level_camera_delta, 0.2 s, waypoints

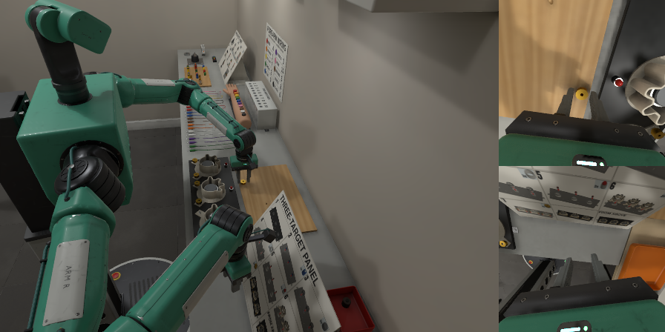R -22 702 419, 0 100 0, 48 0 -88, 36. L 4 877 1001, 0 100 0, -98 0 -21, 32. Base. Camera 900, 2 62 78, 100 -3 0

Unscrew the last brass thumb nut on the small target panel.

R500500500500500500500 L499468498500505500500
